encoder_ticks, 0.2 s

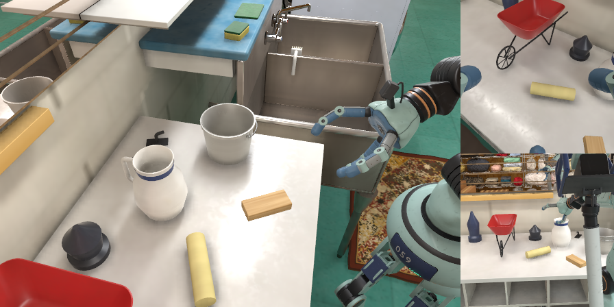R joints 23 -34 128 36 20 80, 395 -107 398, 87 -16 -47, -37 -84 -40, 106, tips 0 -64 147, 51 30 147, -51 30 147. Torso joints 280. Camera 783 177 832, -36 -63 -69, -86 51 -1
2306,1664,3504,2456,2281,2955,106,0,-64,147,51,30,147,-51,30,147,280

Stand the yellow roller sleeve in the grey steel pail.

2261,1749,3457,2494,2337,2918,94,0,-57,147,47,27,147,-47,27,147,280
